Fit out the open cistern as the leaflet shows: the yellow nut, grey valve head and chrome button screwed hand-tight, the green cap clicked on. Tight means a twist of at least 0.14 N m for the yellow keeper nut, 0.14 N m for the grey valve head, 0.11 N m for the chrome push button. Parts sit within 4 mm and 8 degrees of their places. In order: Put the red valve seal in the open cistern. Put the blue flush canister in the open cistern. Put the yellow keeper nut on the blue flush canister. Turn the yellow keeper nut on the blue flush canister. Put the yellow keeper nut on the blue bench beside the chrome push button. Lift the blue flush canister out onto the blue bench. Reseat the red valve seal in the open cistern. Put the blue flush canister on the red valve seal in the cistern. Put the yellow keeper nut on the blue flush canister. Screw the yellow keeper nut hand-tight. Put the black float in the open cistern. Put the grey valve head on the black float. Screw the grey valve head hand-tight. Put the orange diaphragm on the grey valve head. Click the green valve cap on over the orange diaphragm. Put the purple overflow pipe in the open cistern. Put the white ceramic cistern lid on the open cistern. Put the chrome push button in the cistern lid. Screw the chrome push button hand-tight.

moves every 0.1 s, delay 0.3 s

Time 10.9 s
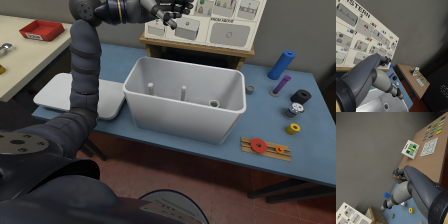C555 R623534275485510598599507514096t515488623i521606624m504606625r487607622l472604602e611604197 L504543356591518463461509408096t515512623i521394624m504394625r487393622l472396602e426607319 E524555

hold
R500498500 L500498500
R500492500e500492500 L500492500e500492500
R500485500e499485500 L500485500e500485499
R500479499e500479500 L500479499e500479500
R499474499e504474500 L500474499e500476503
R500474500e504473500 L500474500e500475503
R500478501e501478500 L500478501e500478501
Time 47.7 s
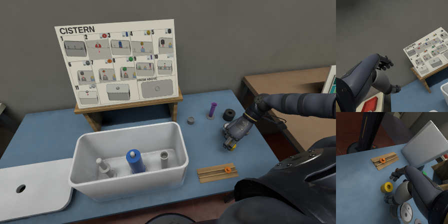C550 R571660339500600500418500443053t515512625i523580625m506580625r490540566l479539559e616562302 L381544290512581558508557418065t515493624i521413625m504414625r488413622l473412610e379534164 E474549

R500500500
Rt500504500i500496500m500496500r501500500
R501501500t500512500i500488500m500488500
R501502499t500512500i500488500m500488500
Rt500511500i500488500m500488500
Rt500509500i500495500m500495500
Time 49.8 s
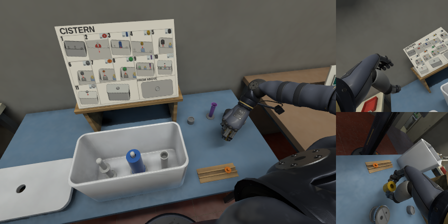C550 R561641343491600499437494422025t515526624i524566626m506566625r491540558l479541553e614564305 L381544290512581558508557419065t515493624i521413625m504414625r488413622l473412610e379534164 E474549

Rt501517495r500502499
hold
R498499500500499500500
R488490503500494501500e494503508
R475479507501488503500e488511514
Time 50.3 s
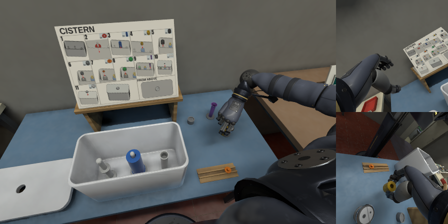C550 R557637344489599497444491417025t515527624i524566626m506566625r490542556l478541551e612567306 L381544290512581558508557419065t515493624i521413625m504414625r488413622l473412610e379534164 E474549

R462469509501481505500
R454464507500474505500
R452462505499471505500e458521536
R453464502498471504500e455504539
R455467498498473502500e456491537
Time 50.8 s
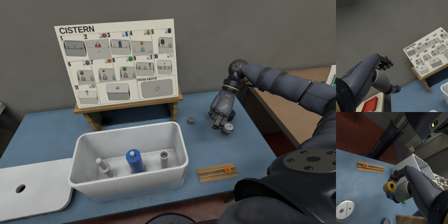C550 R542625347484599494470489405025t515527624i524566626m506566625r490542556l478541551e603575316 L381543290512581558508557419065t515493624i521413625m504414625r488413622l473412610e378534165 E474549

R457469494498474501500e458476535
R455470489497474499500e455462534
R452469485498473498500e450453531
R448472479499473497500e442457526
R446477473500475496500e437461519 Le500500500
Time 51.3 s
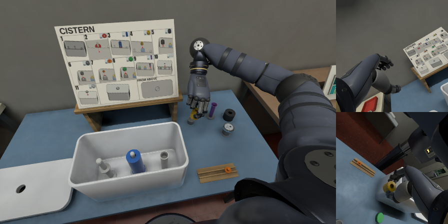C550 R515605344489597481525484405025t515527624i524566626m506566625r490542556l478541551e579567335 L381544290512581558508557418065t515493624i521413625m504414625r488413622l473412610e378534164 E474549

R445484468503478496500e435462512
R446492464505482497500e437463504
R449502461507486498500e442477499
R452511460508491500500e445493496
R455521461509496502500e454504495
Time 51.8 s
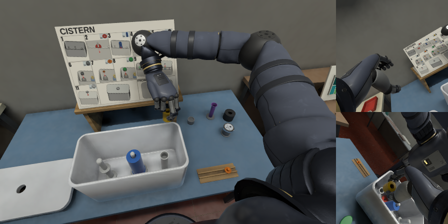C550 R490597330503598482559484421025t515527624i524566626m506566625r490542556l478541551e546546344 L381544290512581558508557419065t515493624i521413625m504414625r488413622l473412610e379534164 E474549

R460529465510500503500e458507493
R470530474508502504500
R481527484505502503500
R492517493t500516496i498490497r500501499
R498507499
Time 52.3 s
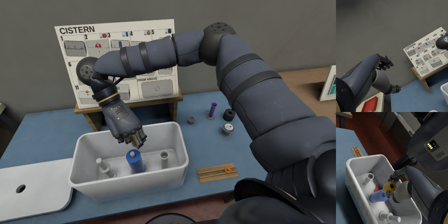C550 R468608312502600499565498424025t515527624i524566626m506566625r490542556l478541551e522546341 L381543290512581558508557418065t515493624i521413625m504414625r488413622l473412610e379534165 E474549

hold
hold
R500504500500500501500
R500509500
R501511500
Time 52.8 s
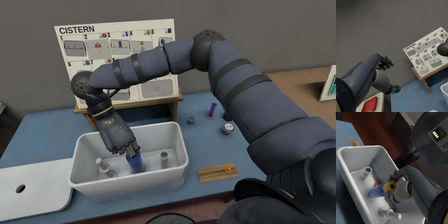C550 R465612310501600501564500423025t514526624i524565625m506566625r490543556l478541551e520548340 L381543290512581558508557419065t515493624i521413625m504414625r488413622l473412610e379534164 E474549

R501511500
R500510500
R500509500
R500506500501500500500t502517495
hold
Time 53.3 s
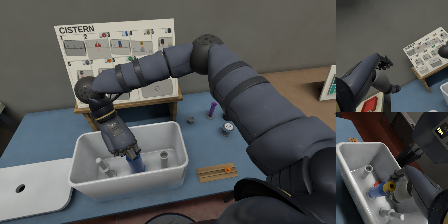C550 R465618310500600501564500423025t514526624i524565625m506566625r490543556l478541551e520552340 L381543290512581558508557419065t515493624i521413625m504414625r488413622l473412610e379534164 E474549

hold
hold
R500503501500517500500e510499503
R500503501500534500500
R500503501500547501500e539502509
R500504501500555501500e547499508 Le502496499
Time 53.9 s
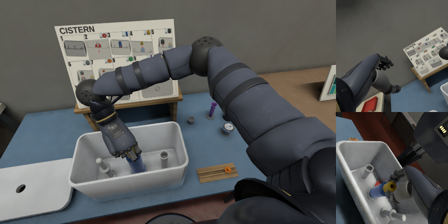C550 R465618310501600502562501422025t514526624i524565625m506566625r490543556l478541551e521552341 L381543290512581558508557419065t515493624i521413625m504414625r488413622l473412610e379534165 E474549

R500503501500559500500e549494505
R500503502500559500500t503517496
R500503502500555501500e545488499
R500502502500551501500e534477496 Le498502500
R501502501499542501500
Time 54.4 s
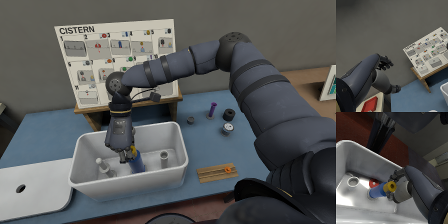C550 R465618310502600501474501403024t514526624i524565625m506566624r490543556l478541551e544549344 L381543290512581558508557419065t515493624i521413625m504414625r488413622l473412610e379533165 E474549

R500502501499531501500e509474495
R500502501500524500500e497467494
R500502501500522500500
R501502501500521500500
R501502501500521499500m501493498e494482495
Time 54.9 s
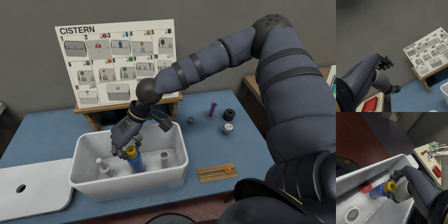C550 R465619310501600499415500448025t515526624i524566625m506566625r490543556l478541551e553536342 L381544290512581558508557419065t515493624i521413625m504414625r488413622l473412610e378534165 E474549

R501502500500522499500e509513503
R501502500500525500500e521540509
R501502501500528500500e518545509
R501502501500529500500
R501502501500535500500
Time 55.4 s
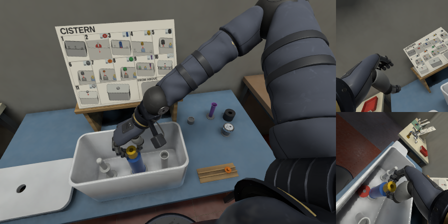C550 R465619310501600499401501484025t514526624i524565625m507566625r490543556l478541551e555534341 L381544290512581558508557419065t515493624i521413625m504414625r488413622l473412610e379534165 E474549

R501502500500545500500e479526505
R501502500500553500500
R500502500500557500500e443520502
R500502500500559499500
R500502500500559499500e435512492
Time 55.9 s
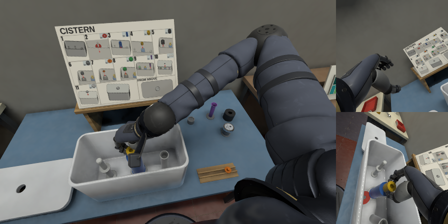C550 R465619310500600498413501549025t514526624i524566625m507566625r490543556l478541551e549550344 L381543290512581558508557419065t515493624i521413625m504414625r488413622l473412610e379534165 E474549

R500502500501555499500e439493488 Le500500501
R500502500501548499500e451485487
R500501500501536499500e468488490
R500501500500518499500t504517496m499493498
hold
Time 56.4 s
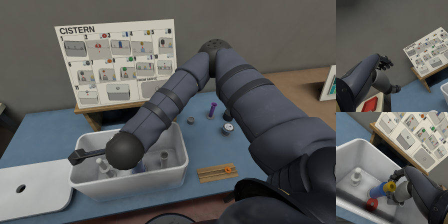C550 R465619310498600499497501600025t514526624i524565625m507566625r490543556l478541551e519551340 L381544290512581558508557418065t515493624i521413625m504414625r488413622l473412610e379534165 E474549

R501501500500501500500
hold
R500502500
Rt502510498i499495499m500496499
R500501500499498500500t500501500i500499500m500499500
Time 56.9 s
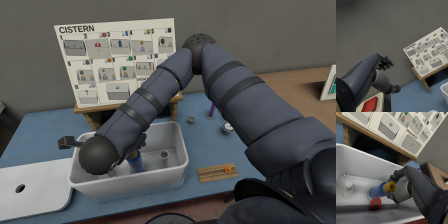C550 R465618310498600500521500598025t515526624i524565625m506566625r490543556l478541551e515550339 L381543290512581558508557419065t515493624i521413625m504414625r488413622l473412610e378534165 E474549

R500502500499495500500t500499500i500501500m500501500
R500502500500490500500t500497500i500502500m500503500
R500501500499478499500t500497500i500504500m500504500e513489504
R500500501496460496500t500494500i500508500m500507500r500499502l500499501
R500499501495447494500m500506500r500498504l500499503e541478509
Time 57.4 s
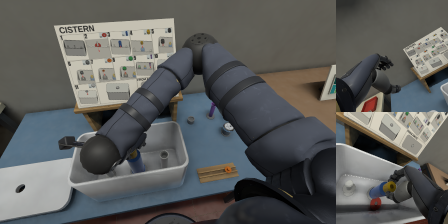C550 R465618310498600499516501599028t515524625i524567625m506567625r490543556l478541551e516549339 L381543290512581558508557419065t515493624i521413625m504414625r488413622l473412610e378534165 E474549

R500499500495442493500t500497500l500499503
R499498500497442492500r500499506l501499505e541481504
R499499499499442492500l500500504
R499499498500442492500l500500503e525481498
R499499498502444492500r500500502l500500502
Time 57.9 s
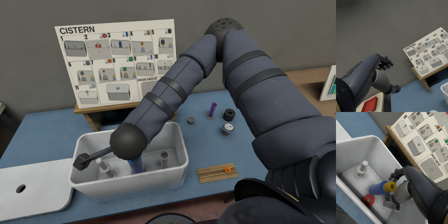C550 R465619310511599496438510578042t515518625i524575625m506575625r490541560l478540554e534540342 L381544290512581558508557419065t515493624i521413625m504414625r488413622l473412610e378534164 E474549

R499498499503448494500r500500502e505475494
R500499499501455497500
R501499499500460500500r500500501l501500501
R502500499499462500500
R502500500500462500500l500499501
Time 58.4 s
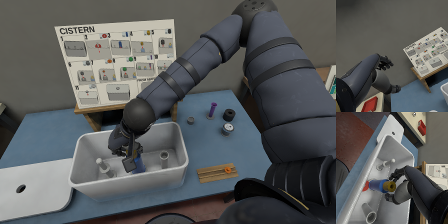C550 R465619310520597517403522490042t515518625i524575625m506575625r490541565l478540558e541529340 L381544290512581558508557419065t515493624i521413625m504414625r488413622l473412610e379534164 E474549

R500500500500462501500e512529508
R500500500500461501500e516553512
R503500501500456500500e508561509
R504500502500450499500e497546505
R503501501500446500500e484526501
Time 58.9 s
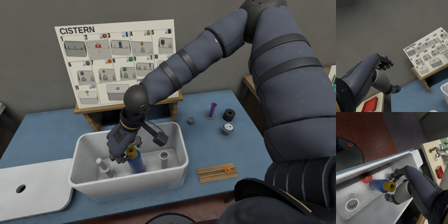C550 R465618309504597525432521429042t515518625i524575625m506575625r490541566l478539560e547540343 L381544290512581558508557419065t515493624i521413625m504414625r488413622l473412610e379534165 E474549

R500501501500443500500
R500500501500442500500e470506499
R500499502500443500500
R501500502501449500500e471498497
R501501502501458500500
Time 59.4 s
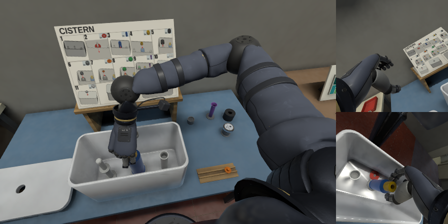C550 R465618310481597518519521404042t515518625i524575625m506575625r490541566l478539560e539554344 L381543290512581558508557419065t515493624i521413625m504414625r488413622l473412610e379534165 E474549

R500500501501474500500
hold
hold
hold
R500500500501501500500t500508500i499492500m500493500
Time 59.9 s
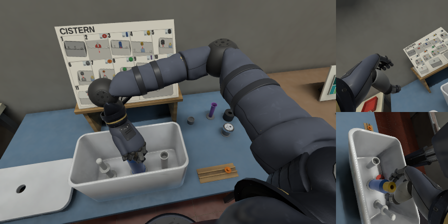C550 R465619310474597501578521441042t515518625i524575625m506575625r490541566l478539560e530554343 L381544290512581558508557419065t515493624i521413625m504414625r488413622l473412610e379534164 E474549

R500500500500503500500t500513500i499488500m500488500
R500500500500504500500t500512500i500489500m500488500
R500500500500504500500t501503499i500499499m500500499
R500500500500507500500t502509497i499496498m500499498r500500498l501501498
R499501500500513500500t502516495i498493498m500496497r500500497
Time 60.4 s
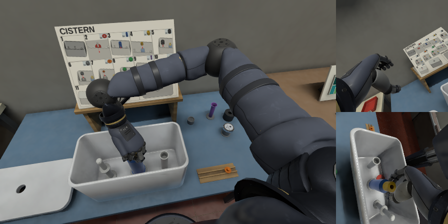C550 R465619310474597502576521439028t514525625i524569626m506568626r490541566l478539560e530554343 L381544290512581558508557419065t515493624i521413625m504414625r488413622l473412610e379534164 E474549

R500500499500531500500i499492498m500494498l501501497e515498503
R500500498500548500500t502516496i499489498m500492498r500500497
R499500498500557500500r500500497l500500498e531498503
R499500499500558500500l500500498
R499500499500556501500t503517495r500500497l500500498e526490500
